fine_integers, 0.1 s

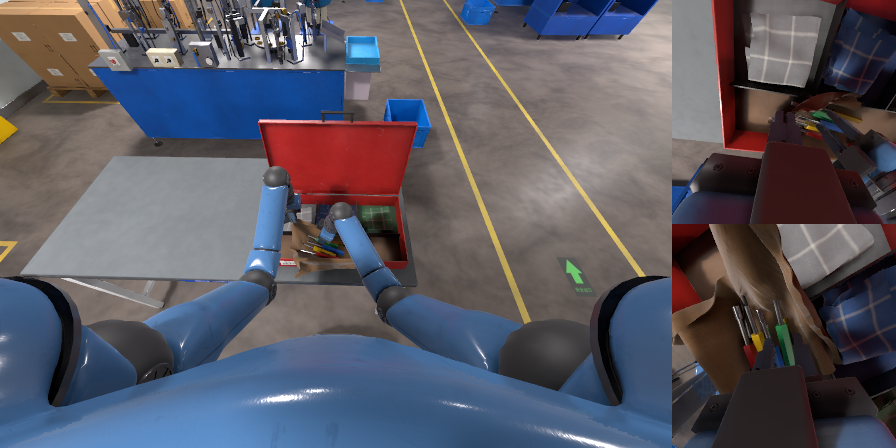R 537 53 866, 12 32 -94, 93 -36 0, 27. L 576 165 950, 3 -5 -100, -3 -100 5, 4. Base. Head 0 58. Camera 99 0 1671, 53 0 -85, 0 -100 0
53653,5309,86579,-24034,-16488,-4197,2738,57555,16514,95027,30926,-411,469,375,0,0,0,-11,10128

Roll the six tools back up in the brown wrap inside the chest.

53778,5801,86531,-23952,-16587,-4182,2431,57556,16528,95073,30940,-414,466,161,-5,13,6,-1,10127
